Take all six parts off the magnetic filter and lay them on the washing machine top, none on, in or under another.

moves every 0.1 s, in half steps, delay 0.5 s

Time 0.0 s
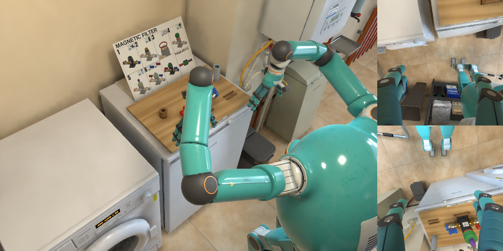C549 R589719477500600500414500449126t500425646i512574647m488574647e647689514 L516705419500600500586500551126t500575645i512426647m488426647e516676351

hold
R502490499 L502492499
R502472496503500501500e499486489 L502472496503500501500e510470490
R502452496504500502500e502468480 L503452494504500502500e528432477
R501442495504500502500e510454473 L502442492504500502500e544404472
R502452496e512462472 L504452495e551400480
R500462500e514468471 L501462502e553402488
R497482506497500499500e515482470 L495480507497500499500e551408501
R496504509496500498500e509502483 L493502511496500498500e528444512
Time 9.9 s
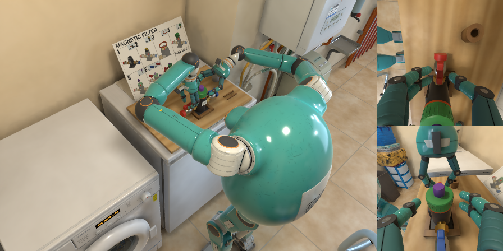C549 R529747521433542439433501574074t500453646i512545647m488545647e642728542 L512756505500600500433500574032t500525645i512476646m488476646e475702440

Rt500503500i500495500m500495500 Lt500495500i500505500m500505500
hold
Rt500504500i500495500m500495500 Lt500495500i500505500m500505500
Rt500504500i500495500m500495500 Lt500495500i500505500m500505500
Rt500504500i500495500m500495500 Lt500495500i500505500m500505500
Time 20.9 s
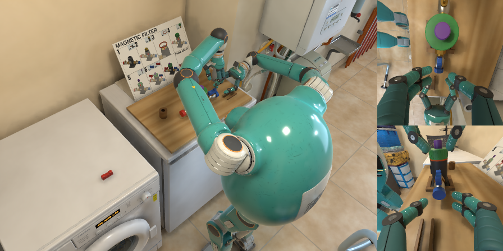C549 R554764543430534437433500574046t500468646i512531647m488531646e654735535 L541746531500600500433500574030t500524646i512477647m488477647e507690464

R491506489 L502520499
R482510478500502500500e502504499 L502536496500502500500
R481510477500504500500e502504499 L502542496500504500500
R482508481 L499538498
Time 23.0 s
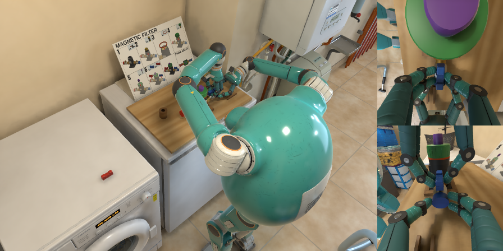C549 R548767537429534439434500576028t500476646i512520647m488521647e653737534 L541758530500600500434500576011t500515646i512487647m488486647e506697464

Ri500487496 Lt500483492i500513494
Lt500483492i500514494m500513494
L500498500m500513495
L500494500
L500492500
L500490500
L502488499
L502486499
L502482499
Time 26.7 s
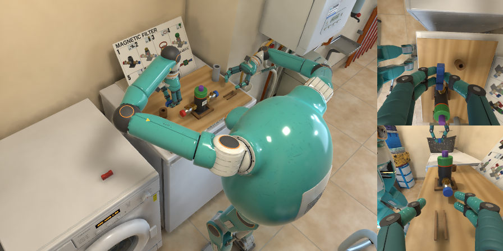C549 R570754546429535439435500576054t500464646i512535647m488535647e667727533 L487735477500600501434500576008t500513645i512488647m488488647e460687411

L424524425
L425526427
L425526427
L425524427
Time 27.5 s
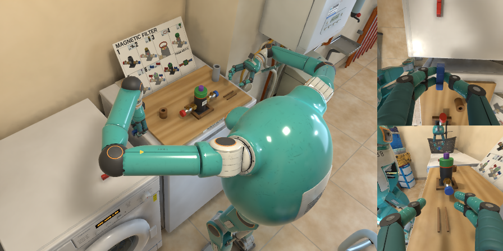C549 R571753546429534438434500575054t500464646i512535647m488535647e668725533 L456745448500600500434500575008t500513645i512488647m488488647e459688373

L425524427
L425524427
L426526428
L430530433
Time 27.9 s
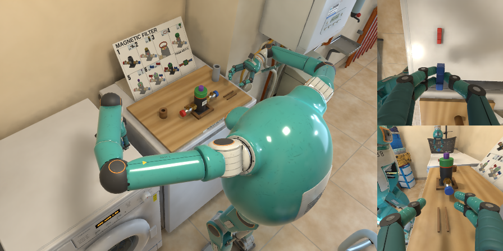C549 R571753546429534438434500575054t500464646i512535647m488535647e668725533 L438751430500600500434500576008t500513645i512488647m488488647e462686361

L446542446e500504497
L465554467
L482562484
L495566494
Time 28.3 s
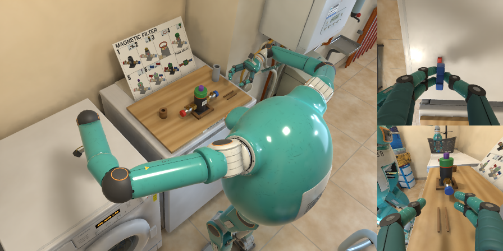C549 R571753546429534438434500575054t500464646i512535647m488535647e668725533 L422756415500600500434500576008t500513645i512488647m488488647e465686355

L500556500
L500542500
L500532500
L502524499
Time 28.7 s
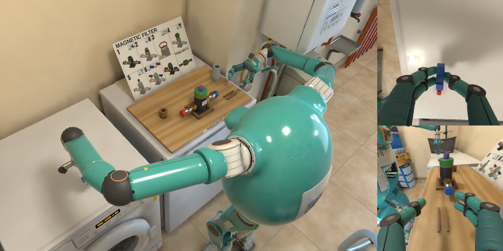C549 R571754546429534438434500575054t500464646i512535647m488535647e668725533 L416768408500600500434500575008t500513645i512488647m488488647e464689355

L502512499
hold
hold
L500502503t500491497i500507498m500507498
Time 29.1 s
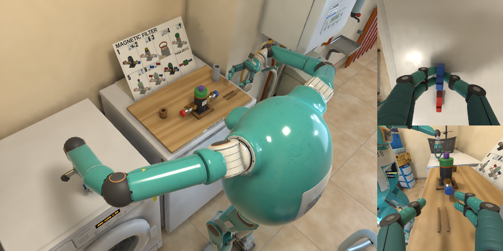C549 R571753546429534438434500575054t500464646i512535647m488535647e668725533 L416776408500600500434500576008t500513645i512488647m488488647e463693356

L498504501t500500501i500501500m500501500
Lt500502500i500499500m500499500
Lt500503500i500497500m500497500
Lt500504499i500496499m500496499
L500500500t500508500i500491500m500491500
L500474500t500511500i500489500m500489500
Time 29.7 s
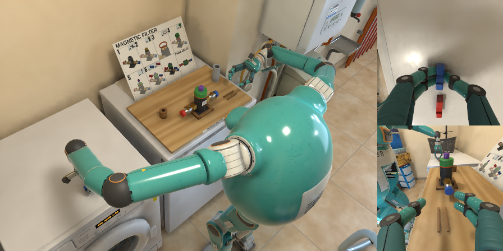C549 R571753546429534438434500575054t500464646i512535647m488535647e668725533 L416778408500600500434500575009t500514646i512487647m488487647e463694356

L503444503t500511500
L512416511t500504500i500497500m500497500
L523408522t500502500i500498500m500498500
L540412540502500499500
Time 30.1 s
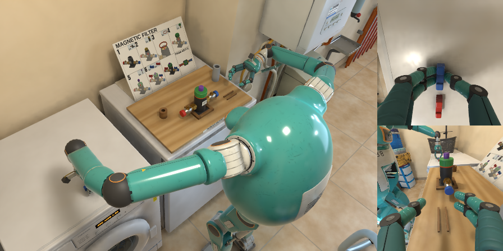C549 R571754546429534438434500575054t500464646i512535647m488535647e668725533 L416778408500600500434500576021t500519645i512481646m488482646e463694357

L557430557502500496500
L568452568502500496500
L572470576502500496500
L573476577502500496500
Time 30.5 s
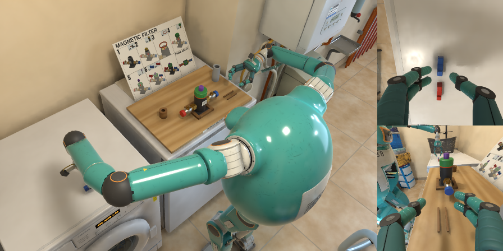C549 R571753546429534438434500575054t500464646i512535647m488535647e668725533 L419760411499600500434500575034t500526645i512476647m488476646e465687354

L576476578
L578476581503500497500e483506545
L579478578e483502549
L577478576502500496500
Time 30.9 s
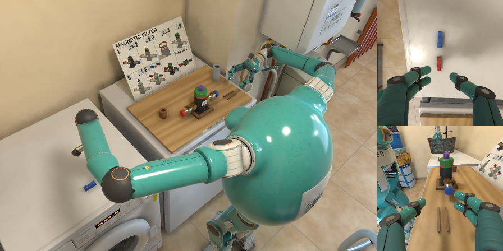C549 R571753546429534438434500575054t500464646i512535647m488535647e668725533 L432751424501600501434500576035t500527645i512475647m488475646e464685357

L576476578502500496500
L576478578502500496500
L577476579503500497500
L577478576503500497500
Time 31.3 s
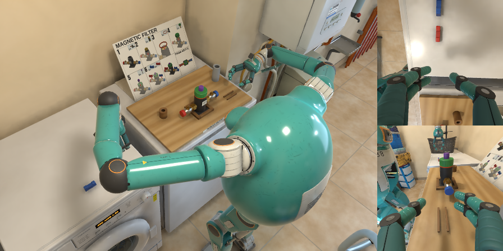C549 R571753546429534438434500575054t500464646i512535647m488535647e668725533 L451745443503600503434500576035t500527645i512475647m488475646e461686366

L576478575502500496500
L577478576502500496500
L577478579503500497500
L577478579503500497500
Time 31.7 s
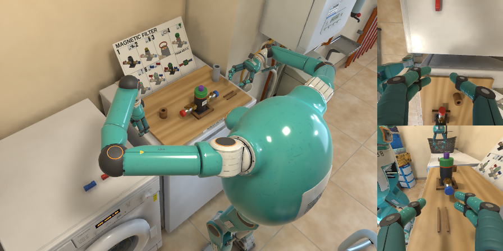C549 R571753546429534438434500575054t500464646i512535647m488535647e668725533 L465741458505600504434500575035t500527645i512475647m488475646e457688381

L577478579503500497500
L576478578503500497500
L576476578503500497500
L576476578503500497500
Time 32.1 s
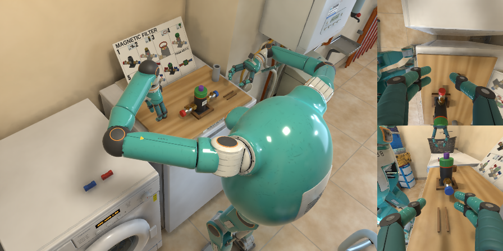C549 R571753546429534438434500575054t500464646i512535647m488535647e668725533 L484735477507600506434500575035t500527645i512475647m488475646e458689400

L576478578503500497500
L575484576503500497500
L572490570503500497500
L564502559
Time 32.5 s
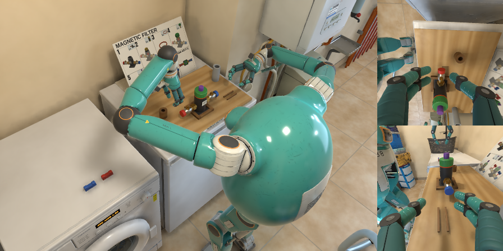C549 R571753546429534438434500575054t500464646i512535647m488535647e668725533 L501730493509599507434500575035t500527645i512475647m488475646e463688421

L554510551
L547516542
L536518532
L519512518
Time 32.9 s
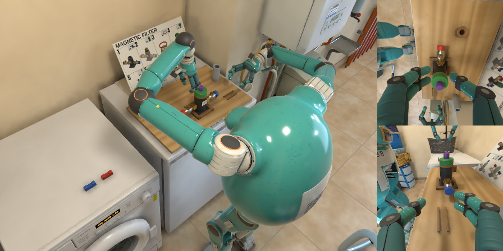C549 R571753546429534438434500575054t500464646i512535647m488535647e668725533 L515727507510599508434500575035t500527645i512475647m488475646e474686438

L507504505
hold
L500500500
L500502500
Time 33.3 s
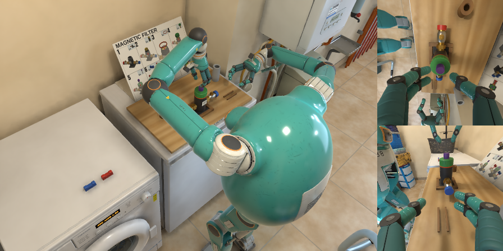C549 R571753546429534438434500575054t500464646i512535647m488535647e668725533 L525730517510599509434500575035t500527645i512475647m488475646e483686448

L501516502
L498530501
L498534501
L498530501
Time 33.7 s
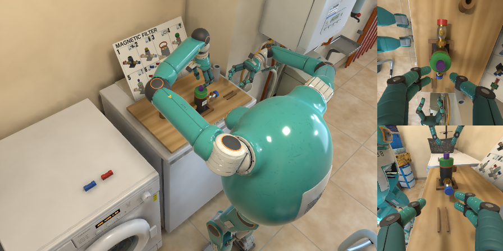C549 R571753546429534438434500575054t500464646i512535647m488535647e668725533 L526731517511599509434500575035t500527645i512475647m488475646e483686449

L500526500
L500522500
L500512500
hold
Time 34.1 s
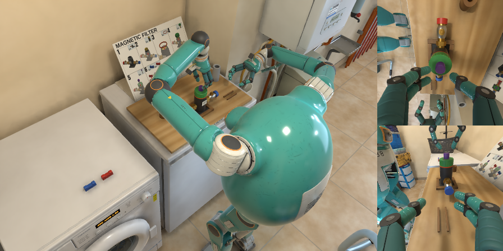C549 R571754546429534438434500575054t500464646i512535647m488535647e668725533 L526736518511599509434500575035t500527645i512475647m488475646e483689449

L500500500
Lt500496500i500504500m500504500
Li500505500m500505500
Lt500496500i500505500
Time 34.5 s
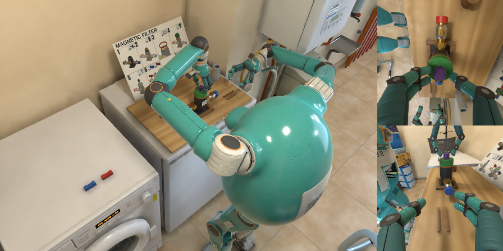C549 R571753546429534438434500575054t500464646i512535647m488535647e668725533 L526740518511599509434500575035t500527645i512475647m488475646e483692448

Lt500496500i500505500m500505500
Lt500496500i500505500m500505500
Lt500496500i500505500m500505500
Lt500496500i500505500m500505500
Lt500498500i500505500m500505500
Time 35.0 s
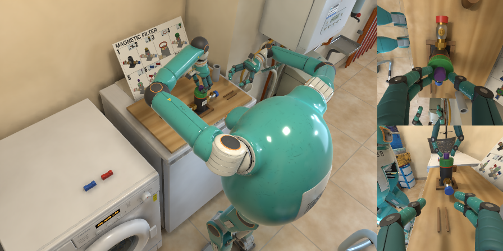C549 R571753546429534438434500575054t500464646i512535647m488535647e668725533 L526740518511599509434500575026t500523645i512479647m488479646e482692448

Lt500501500i500501500m500505500
Lt500498499i500502499m500501499
Lt500492497i500506498m500504498
Lt500486495i500509496m500507496
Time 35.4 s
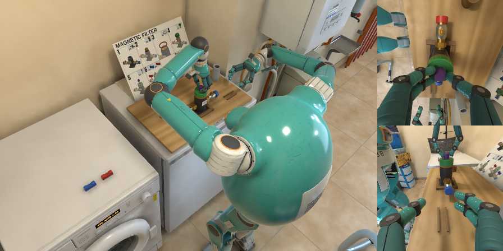C549 R571753546429534438434500575054t500464646i512535647m488535647e668725533 L526740518511599509434500575018t500519645i512484647m488484647e482692448

Lt500489496i500508497m500506497
L500498500t500490497m500507498
L500488500i500508497
L500476500m500507498
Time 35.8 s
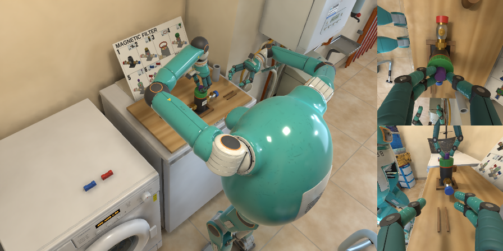C549 R571753546429534438434500575054t500464646i512535647m488535647e668725533 L526740518511599509434500575017t500519645i512485647m488486646e482692448

L500468500t500490496i500509497
L500462500
L500450500t500488495i500510496m500508496
L500438500t500487495i500511496m500510496
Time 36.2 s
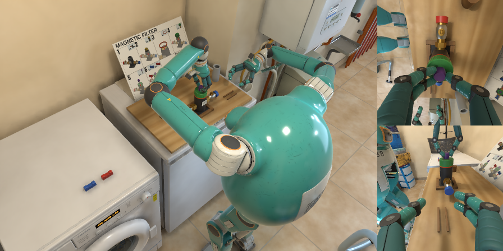C549 R571753546429534438434500575054t500464646i512535647m488535647e668725533 L526740518511599509434500575015t500518645i512485646m488486646e483691448

L500432500
L500432500m500509497
L503444500
L501458502
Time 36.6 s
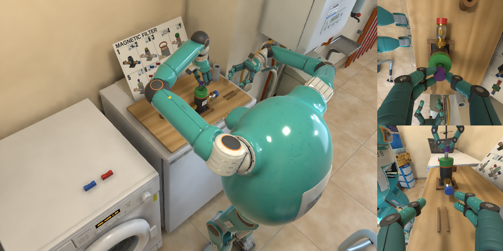C549 R571753546429534438434500575054t500464646i512535647m488535647e668725533 L526731518511599509434500575015t500517645i512485647m488486646e483686449

L500476500
hold
hold
hold
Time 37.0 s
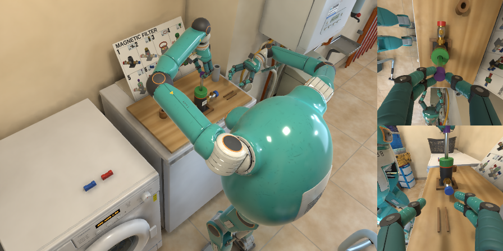C549 R571753546429534438434500575054t500464646i512535647m488535647e668725533 L526717518511599509434500575014t500517645i512485646m488486646e485679449

L479498486495500504500
L453496471489502509500
L432494457484504513500e480474472
L420494449481504515500e480452462
L413496444480504516500e482440455
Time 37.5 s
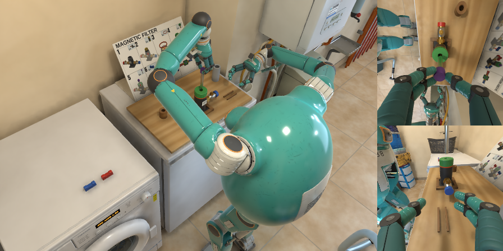C549 R571753546429534438434500575054t500464646i512535647m488535647e668725533 L526714518511599509434500575014t500517645i512485646m488486646e486677449

L412500443478504518500e484450459
L412506443478504518500e487458462
L415512443478504518500e489464465
L415518443478504518500e489474468
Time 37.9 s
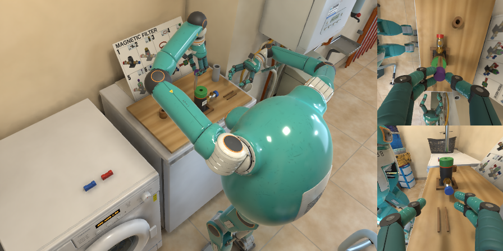C549 R571753546429534438434500575054t500464646i512535647m488535647e668725533 L513713509502600499436502577014t500517645i512485646m488486646e482671443

L415522443478506518500e490480472
L416528444478506518500e491486474
L419530445480504516500e487496477
L419532445480504516500e488496479
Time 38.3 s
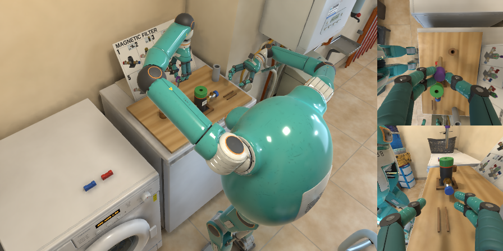C549 R571754546429534438434500575054t500464646i512535647m488535647e668725533 L496715498491598485437506578014t500517645i512485646m488486646e479662435

L421536443478506518500e491496482
L421530443480506519500e491500482
L421532443480504519500
L418536443480504516500
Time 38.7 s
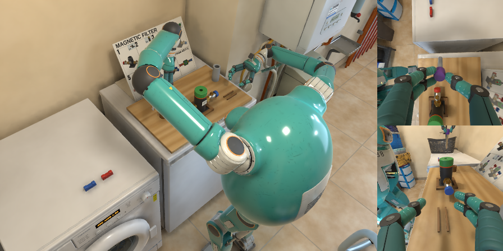C549 R571753546429534439434500576054t500464646i512535647m488535647e668725533 L477720486478593471440510579014t500517645i512485646m488486646e476659429

L419538445480504516500
L419536445478504518500
L421532443480506519500
L419532442481506518500
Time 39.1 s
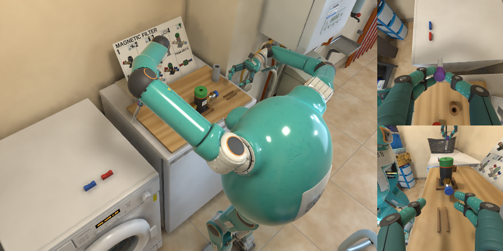C549 R571753546429534439434500575054t500464646i512535647m488535647e668725533 L457728471464583457441515579014t500517645i512485646m488486646e473660425

L419534442480504516500
L419536442480504516500
L419536442480506519500
L419536442480506519500
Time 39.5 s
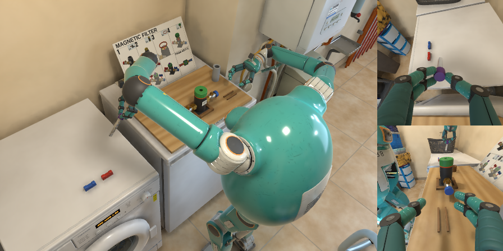C549 R571753546429534438434500575054t500464646i512535647m488535647e668725533 L441734461454572447441520578014t500517645i512485647m488486646e469665421

L421536443480506516500
L418536443480506516500
L419536445481506518500
L422538445480504519500e487564493
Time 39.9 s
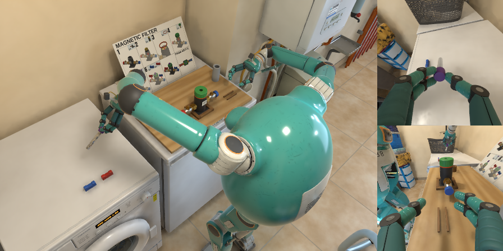C549 R571753546429534438434500575054t500464646i512535647m488535647e668725533 L423741448444557440441524577014t500517645i512485647m488486646e466672419

L426540447480504516500e488574492
L443552459484504513500e491576492
L464558475492504509500e497570497
L484570487
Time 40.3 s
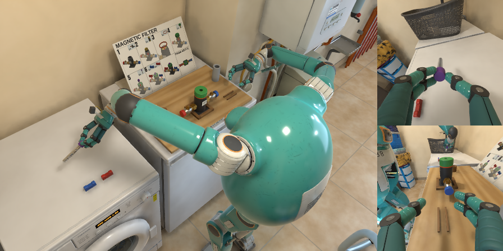C549 R571753546429534438434500575054t500464646i512535647m488535647e668725533 L405749435435540435441528575014t500517645i512485647m488486646e463681418

L495564497
L500556500
L501542502
L501530502
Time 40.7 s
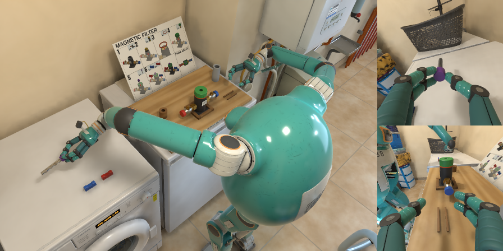C549 R571754546429535438434500575054t500464646i512535647m488535647e668725533 L391760424430523432439531573014t500517645i512485647m488486646e461697417

L500526500
L500524500
L500520500
L503512500
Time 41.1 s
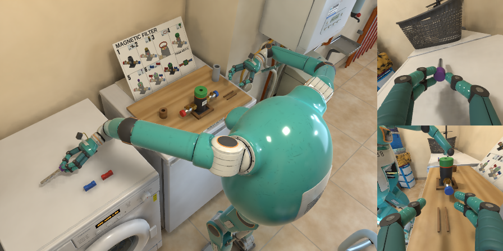C549 R571753546429534438434500575054t500464646i512535647m488535647e668725533 L390772424430523432439531573014t500517645i512485647m488486646e463708419

L501504502
hold
hold
L500502500t500491496i500508497m500507497
